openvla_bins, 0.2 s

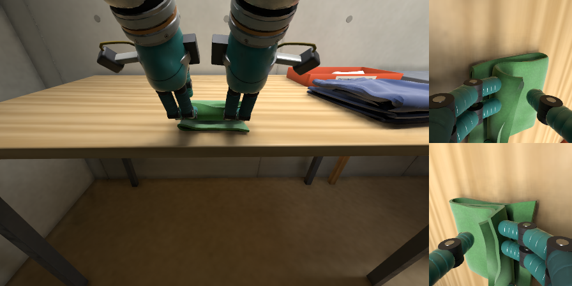R 38 -68 306, -4 35 94, -8 93 -35, 25, tips 0 -35 145, 12 6 145, -12 8 146. L -52 -71 309, 9 36 93, -2 -93 36, 25, tips 0 35 145, 12 -8 147, -12 -6 146. Base. Head 0 32. Camera 154, 0 -85 -53

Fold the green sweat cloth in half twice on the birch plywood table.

128 127 127 110 127 126 52 128 128 128 128 128 128 128 128 128 129 127 128 111 129 131 52 128 128 128 128 128 128 128 128 128 128 128 128 128 128
